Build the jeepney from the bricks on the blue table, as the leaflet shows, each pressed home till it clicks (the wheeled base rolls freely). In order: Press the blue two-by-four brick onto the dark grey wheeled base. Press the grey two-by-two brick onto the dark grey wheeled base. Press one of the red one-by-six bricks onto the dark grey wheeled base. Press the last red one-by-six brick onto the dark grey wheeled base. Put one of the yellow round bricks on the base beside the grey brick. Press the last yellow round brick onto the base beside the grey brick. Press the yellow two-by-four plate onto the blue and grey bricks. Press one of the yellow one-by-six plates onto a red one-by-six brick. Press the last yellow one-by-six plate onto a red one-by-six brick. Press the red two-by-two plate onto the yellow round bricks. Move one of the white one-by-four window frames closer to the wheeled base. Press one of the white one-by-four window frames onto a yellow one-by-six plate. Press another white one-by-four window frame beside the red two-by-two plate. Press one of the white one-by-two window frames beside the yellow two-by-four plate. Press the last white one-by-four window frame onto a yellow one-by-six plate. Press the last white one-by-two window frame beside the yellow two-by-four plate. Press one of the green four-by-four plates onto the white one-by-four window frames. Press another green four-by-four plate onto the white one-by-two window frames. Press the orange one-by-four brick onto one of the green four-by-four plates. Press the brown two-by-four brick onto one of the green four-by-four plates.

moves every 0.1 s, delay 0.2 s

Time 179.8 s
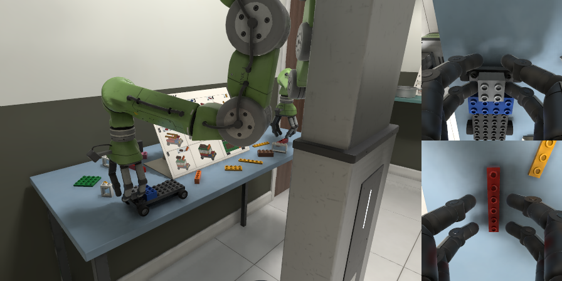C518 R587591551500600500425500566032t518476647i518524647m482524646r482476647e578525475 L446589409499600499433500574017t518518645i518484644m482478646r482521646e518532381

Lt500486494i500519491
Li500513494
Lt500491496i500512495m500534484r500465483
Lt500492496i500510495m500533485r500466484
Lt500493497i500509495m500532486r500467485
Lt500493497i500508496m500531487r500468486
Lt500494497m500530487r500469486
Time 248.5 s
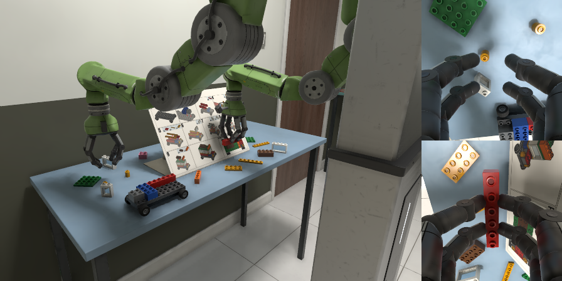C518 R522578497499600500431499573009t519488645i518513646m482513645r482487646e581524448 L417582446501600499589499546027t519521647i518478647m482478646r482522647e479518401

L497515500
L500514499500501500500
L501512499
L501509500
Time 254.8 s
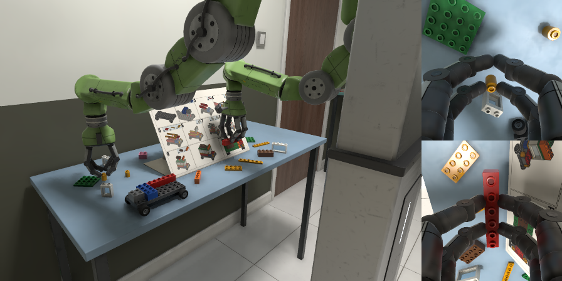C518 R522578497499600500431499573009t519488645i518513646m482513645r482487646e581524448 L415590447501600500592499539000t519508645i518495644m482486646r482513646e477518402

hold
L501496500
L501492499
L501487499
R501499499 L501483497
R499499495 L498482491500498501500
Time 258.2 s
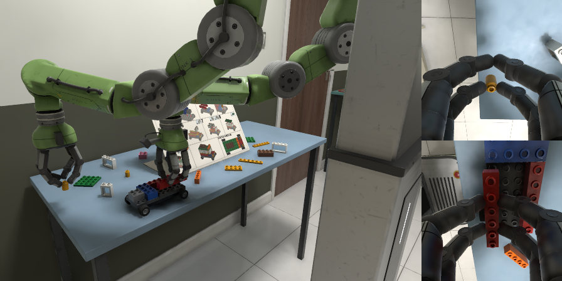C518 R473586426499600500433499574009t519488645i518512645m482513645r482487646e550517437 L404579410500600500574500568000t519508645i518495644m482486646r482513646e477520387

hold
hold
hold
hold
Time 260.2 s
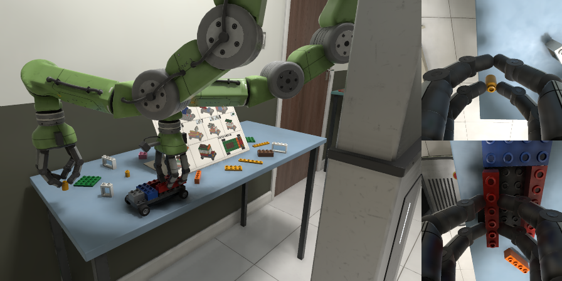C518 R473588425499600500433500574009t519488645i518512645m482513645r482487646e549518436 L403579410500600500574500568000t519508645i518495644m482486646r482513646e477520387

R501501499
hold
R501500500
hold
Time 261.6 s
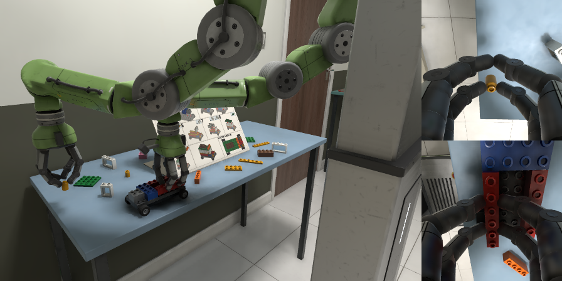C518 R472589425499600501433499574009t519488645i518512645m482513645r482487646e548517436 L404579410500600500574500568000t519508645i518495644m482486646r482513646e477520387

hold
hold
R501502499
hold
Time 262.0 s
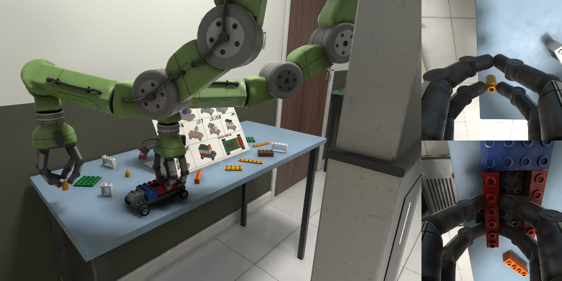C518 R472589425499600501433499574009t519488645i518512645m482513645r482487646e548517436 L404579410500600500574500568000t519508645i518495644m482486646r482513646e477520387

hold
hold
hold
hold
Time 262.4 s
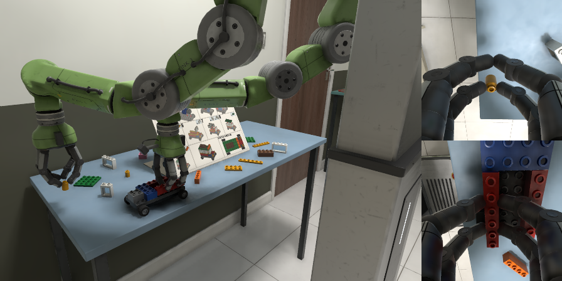C518 R472589425499600501433499574009t519488645i518512645m482513645r482487646e548517436 L404579410500600500574500568000t519508645i518495644m482486646r482513646e477520387

R503501500
hold
hold
R502500500500501500500
hold
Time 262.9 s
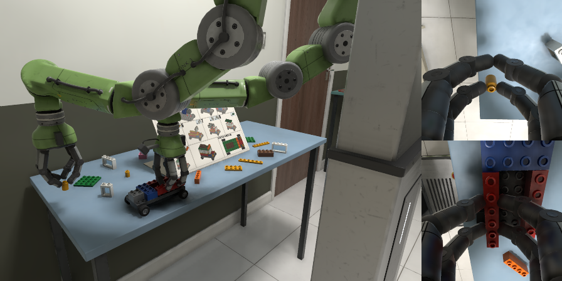C518 R472590425499600501433499574009t519488645i518512645m482513645r482487646e548518436 L404579410500600500574500568000t519508645i518495644m482486646r482513646e477520387

R501501500i501471483m501473486
hold
hold
hold
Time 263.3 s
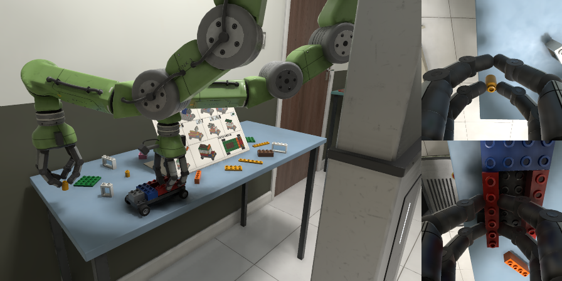C518 R472590425499600501433499574009t519487645i518512645m482513645r482487646e548517436 L404579410500600500574500568000t519508645i518495644m482486646r482513646e477520387

hold
R502501500
R502502500
R502503500
R503504500
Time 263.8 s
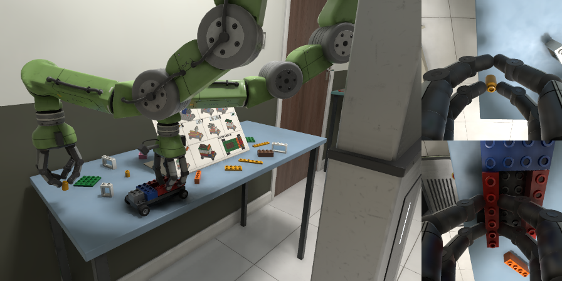C518 R472590425499600501433499574009t519488645i518512645m482513645r482487646e548517436 L404579410500600500574500568000t519508645i518495644m482486646r482513646e477520387

R503505500
R503507500
R504508500
R505509500500500499500
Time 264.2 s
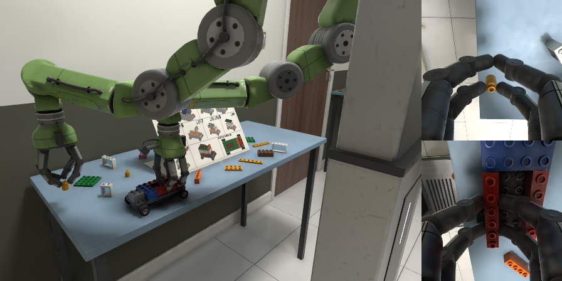C518 R472590425499600501433499574009t519488645i518512645m482513645r482487645e548518436 L404579410500600500574500568000t519508645i518495644m482486646r482513646e477520387

R505510501t500521489i501471484m501473486r501527486
R505510500
R506510500
R506511501t500520490m500471484r500529484
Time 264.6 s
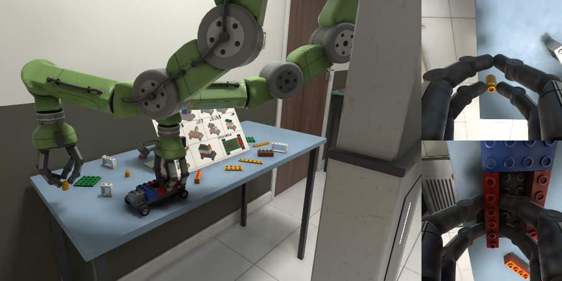C518 R472591425499600500433499574009t519488645i518512645m482513645r482488645e548518436 L404579410500600500574500568000t519508645i518495644m482486646r482513646e477519387

R506512501
hold
Ri500470484r500530484
hold
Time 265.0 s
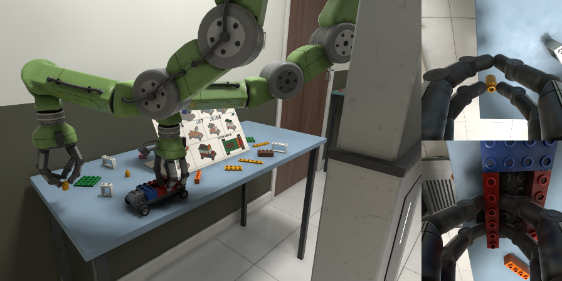C518 R472591425498600500433498574009t519488645i518513645m482513645r482488645e548518436 L404579410500600500574500568000t519508645i518495644m482486646r482513646e477519387

hold
hold
hold
R506511500
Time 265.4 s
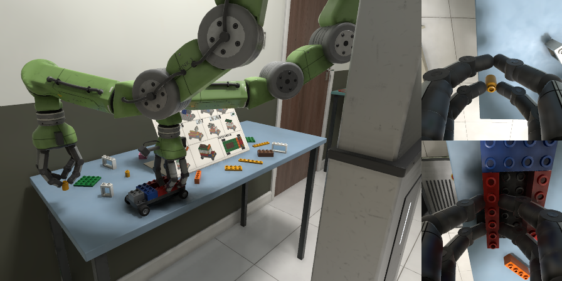C518 R472591425498600500433499574009t519488645i518513645m482513645r482488645e548518436 L404579410500600500574500568000t519508645i518495644m482486646r482513646e477519387

R505509500
R505508500
R504506500
R504504500
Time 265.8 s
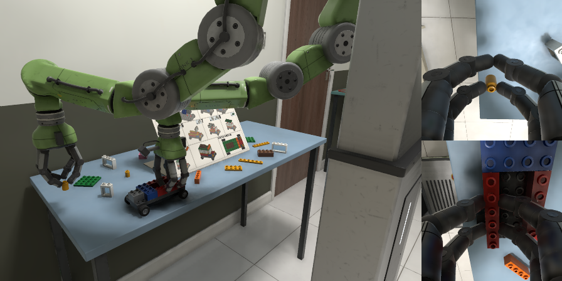C518 R472591425498600500433499574009t519488645i518513645m482513645r482488645e548518436 L404579410500600500574500568000t519508645i518495644m482486646r482513646e477520387

R503503500
R502502500
R502501500
R502501500t500516493i500476489m500477489r500523489
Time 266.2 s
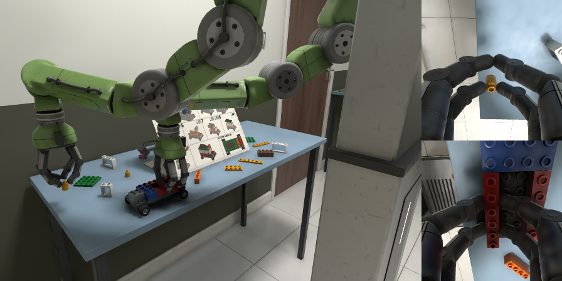C518 R472591425499600500433499574009t519488645i518513645m482513645r482488645e548518436 L404579410500600500574500568000t519508645i518495644m482486646r482513646e477520387

Rt500505498i500491497m500492497r500509497
Rt500499500i500501500m500501500r500499500
Rt500499500e499504500 Le499499500
Rt500498500i500501500m500501500r500499500
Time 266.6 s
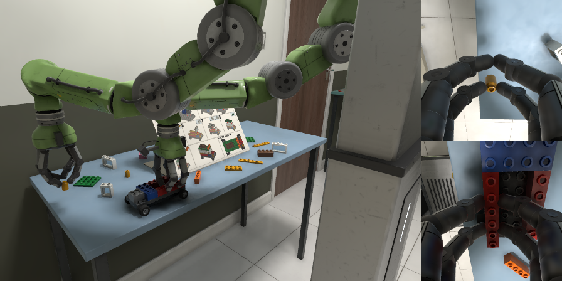C518 R472590425499600500433499574010t519487646i518513646m482513645r482487646e548517436 L404579410500600500574500568000t519508645i518495644m482486646r482513646e477520387

Rt500498500i500501500m500501500r500498500
Rt500497500i500502500m500502500r500497500
Ri500503500m500503500
Rt500499500i500503500
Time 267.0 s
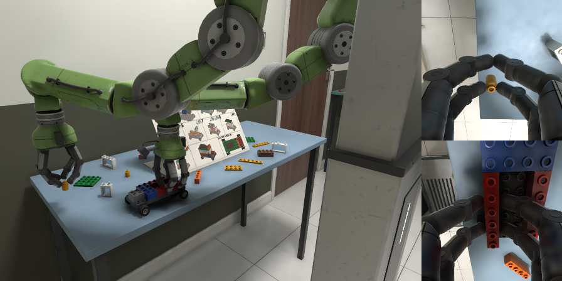C518 R472591425499600500433499574015t519484646i518515646m482516646r482484646e548519436 L404579410500600500574499568000t519508645i518495644m482486646r482513646e477519387

Ri500503500m500502500
hold
hold
hold
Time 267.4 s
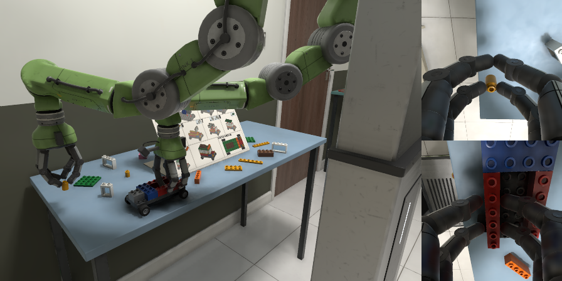C518 R472591425499600501433499574019t519483646i518518645m482518645r482483646e548519436 L404579410500600500574500568000t519508645i518495644m482486646r482513646e477519387

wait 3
R501497500e498493500 Le499494500
R501493500
R501487500t500499500i500501501r500499500
R502484500t500498501i500501501m500501501r500498501
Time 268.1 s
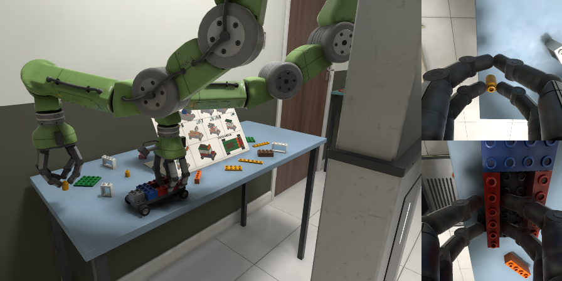C518 R472589425500600501433499574019t519483646i518518645m482518645r482483646e548517436 L403579410500600500574499568000t519508645i518495644m482486646r482513646e477518387

R502478501500498500500i500501501m500502501r500497501
R504476503500495500500t500497501i500502501m500503501r500497501
R508479508500490500500
R512485512499485500500t500498500i500502500r500498500
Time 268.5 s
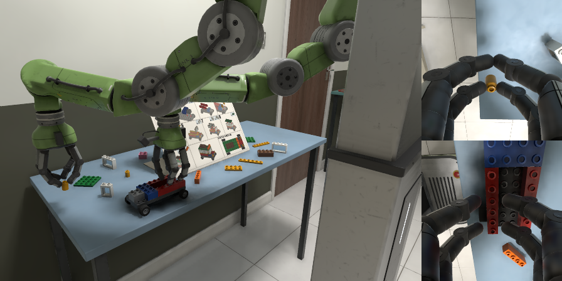C518 R473581425499600501431499572023t519481647i518520646m482520646r482481647e550515436 L403579410500600500574499568000t519508645i518495644m482486646r482513646e477518387

R514491515500483500500
R515496515500483500500t500498500i500502500m500502500r500498500
R515499515500482499500i500501500
R514500514500482499500i500501500
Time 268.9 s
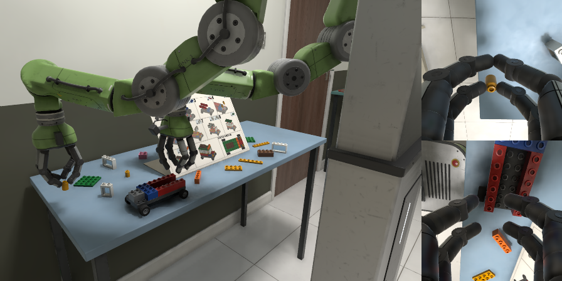C518 R478577431499600500416499554027t519479647i518522646m482521646r482479647e556517439 L404579410500600500574499568000t519508645i518495644m482486646r482513646e477518387

R513500514501482500500t500499500i500501500r500499500
R514501514500483500500t500499500m500501500r500499500
R515500515500483500500i500501500r500499500
R514500515500482500500t500499500i500502500m500501500r500498500
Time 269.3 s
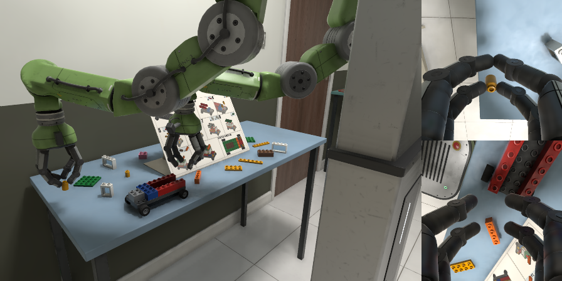C518 R484577437499600499405499530030t519477647i518523647m482523646r482477647e561519441 L403579410500600500574499568000t519508645i518495644m482486646r482513646e477518387

R514500514501482500500i500501500m500501500
R514500514501482500500t500499500i500502500m500502500 L502499500
R515499515500482500500t500499500i500501500m500501500 L505499501500499500500
R514499515500483499500t500499500m500501500r500499500 L509499502
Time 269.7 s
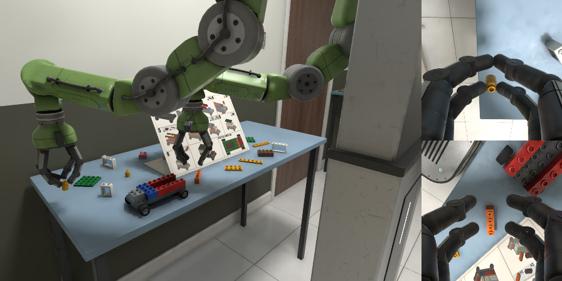C518 R489577443499600500400499504032t519476647i518524647m482524647r482476647e567520442 L404579410500600500574499568000t519508645i518495644m482486646r482513646e477518386

R514500515500483499500t500499500m500501500 L515499504500499500500
R514500514500483500500t500499500i500501500r500499500 L521499505500498500500
R515500514501482500500t500499500m500501500 L526499506500497500500
R515499515501482500500t500499500i500502500m500501500r500499500 L530499507500497500500
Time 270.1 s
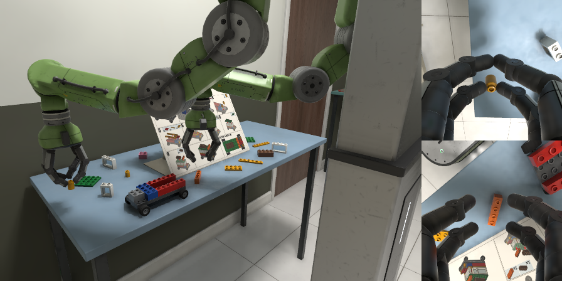C518 R495577449499600499402499479034t519475647i518525647m482525647r482475647e572522443 L409579411500600500572500569000t519508645i518495644m482486646r482513646e482520386

R514499514500482500500t500499500i500501500m500501500 L530499506500497500500
R514500515500483500500t500499500i500501500m500502500r500498500 L530499507500497500500
R514500515500483500500t500499500i500501500m500501500e509507501 L529500507500497500500e512502498
R514500514500482500500t500499500m500501500 L530500507500498499500
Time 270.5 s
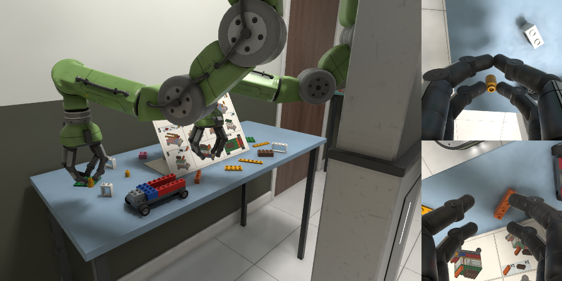C518 R500577456499600499411499454036t519474647i518526647m482526647r482474647e576523444 L421579414500600500569500572000t519508645i518495644m482486646r482513646e492523384

R514500514501482500500t500499500i500501500m500501500 L531500507500498500500
R514500514501482500500t500498500i500501500r500499500 L530500507500497500500
R514499514500483500500t500499500i500501500m500501500 L526503506
R514499514500483500500t500499500i500502500m500501500r500499500 L522506505500498499500
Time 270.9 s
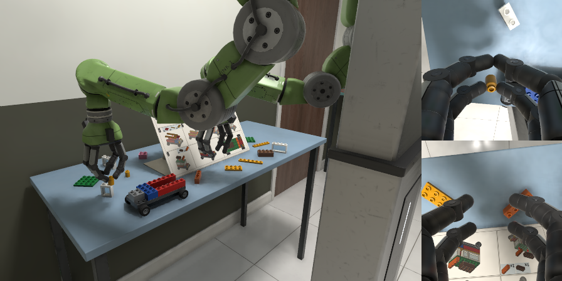C518 R506577462499600499427499432039t519473647i518527647m482527647r482473647e581525444 L434579417500600500566500575000t519508645i518495644m482486646r482513646e502524382

R514500514501482500500m500501500 L514510503
R514500514501482499500t500499500m500502500r500499500 L507511501
R513500514501483499500 L502511500
R513500514500483500500t500498500i500501500r500498500 L501509499
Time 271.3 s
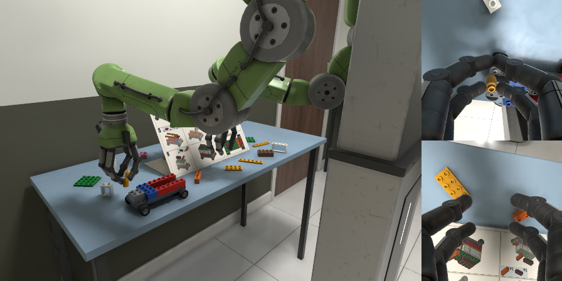C518 R512577468500600499447499415041t519472647i518529647m482528647r482472647e584526443 L440582419500600500565500576000t519508645i518495644m482486646r482513646e506526380

R514500514500482500500t500499500 L501506499
R515501514500482500500t500499500i500501500m500501500 L501503499
R515502514501482500500i500501500
R514505513501483500500t500499500i500501500m500501500r500499500 L501500500
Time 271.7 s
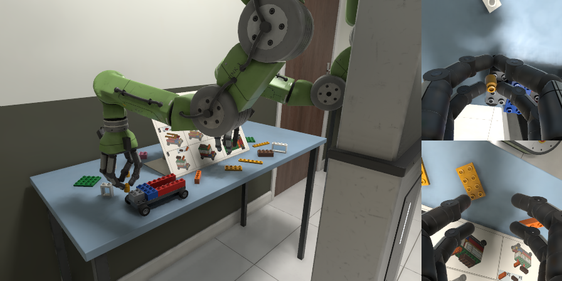C518 R517577474500600499470499404043t519470647i518530647m482530647r482470647e587527442 L440586418501600500565500576000t519508645i518495644m482486646r482513646e506526380

R512511512501485500500i500501500m500501500
R509516510500488500500
R506518506500493500500
R503518502501497500500
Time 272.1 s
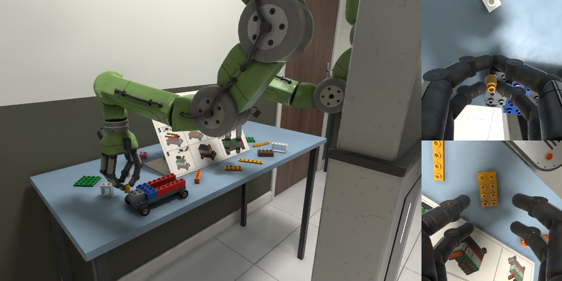C518 R522582479500600499492499400045t519469647i518530647m482531647r482469647e589529441 L440586419501600500565500576000t519508645i518495644m482486646r482513646e506527380

R501516499
R501514499
R501511500
R500507500
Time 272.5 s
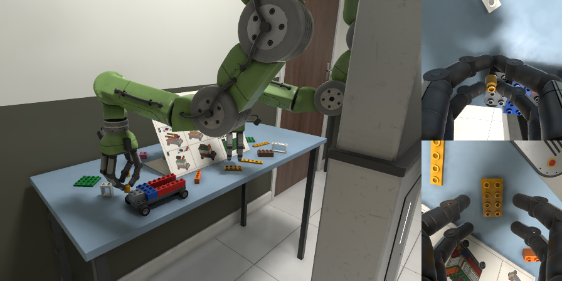C518 R523589480501600499495499400045t519469647i518531647m482531647r482469647e589530441 L440586419501600500565500576000t519508645i518495644m482486646r482513646e506527380

hold
hold
hold
hold
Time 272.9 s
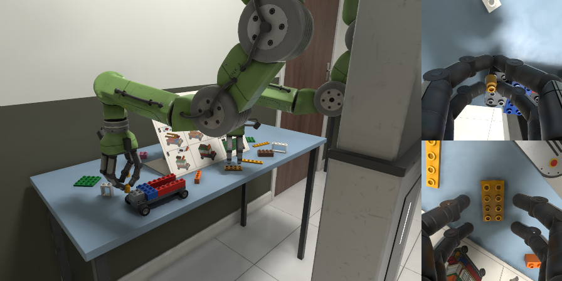C518 R523591480500600500495500400045t519469647i518531647m482531647r482469647e589531441 L440586419501600500565500576000t519508645i518495644m482486646r482513646e506527380

L501500499
L502501500501499500500
L502502500
L502502500501500499500
L503502500
L503502500501500499500
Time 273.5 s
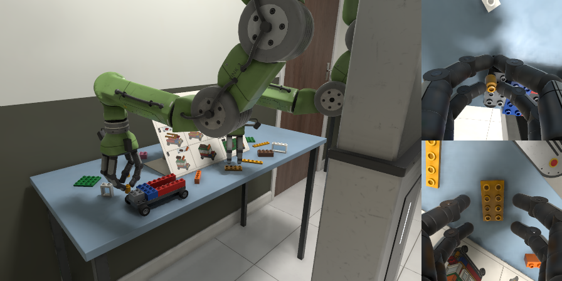C518 R523591480500600500495500400045t519469647i518531647m482531647r482469647e589531441 L440587419501600501564499577000t519508645i518495644m482486646r482513646e506527380

L502502500
L501501499501500500500
L501501499501500500500
hold
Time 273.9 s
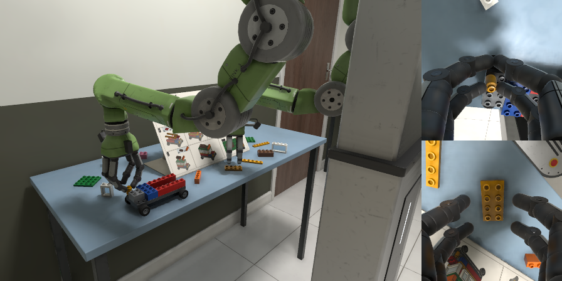C518 R523591480500600500495500400045t519469647i518531647m482531647r482469647e589531441 L441588419502600502564497576000t519508645i518495644m482486646r482513646e507527379

hold
L501499500
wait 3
L501500499501500499500
hold
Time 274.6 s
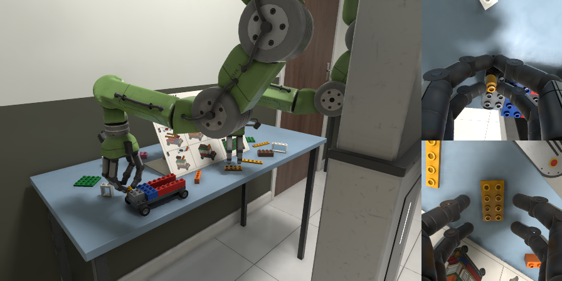C518 R523591480500600500495500400045t519469647i518531647m482531647r482469647e589531441 L441588419502600503564496576000t519508645i518495644m482486646r482513646e507527379

hold
L501500500
L501501500
L501501500
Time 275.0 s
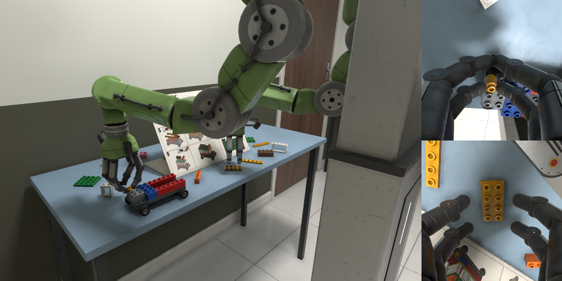C518 R523591480500600500495500400045t519469647i518531647m482531647r482469647e589531441 L441588419503600504564495576000t519508645i518495644m482486646r482513646e507527379

L501501499
L500501499501501500500
hold
L501500500500500500500
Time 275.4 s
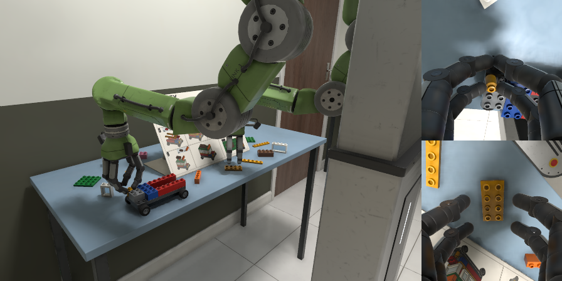C518 R523591480500600500495500400045t519469647i518531647m482531647r482469647e589531441 L441589419503600504565495576000t519508645i518495644m482487646r482513646e507527379

L501500500
hold
hold
hold
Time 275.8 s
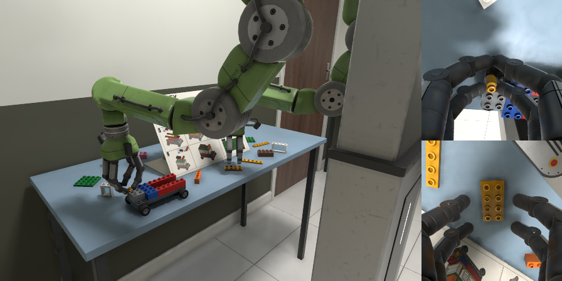C518 R523591480500600500495500400045t519469647i518531647m482531647r482469647e589531441 L441589419504600504565495576000t519508645i518495644m482487646r482513646e507527379

hold
L501501499
hold
L501502499
L501503499
hold
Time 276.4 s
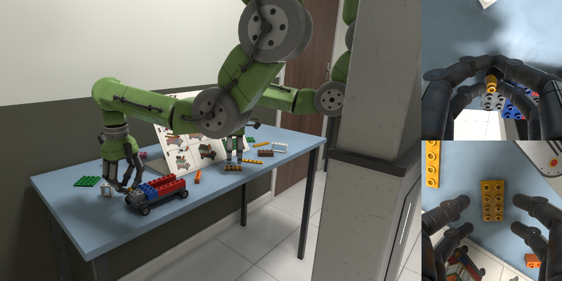C518 R523591480500600500495500400045t519469647i518531647m482531647r482469647e589531441 L441589419504600504565495576000t519508645i518495644m482487646r482513646e507527379

hold
hold
hold
hold
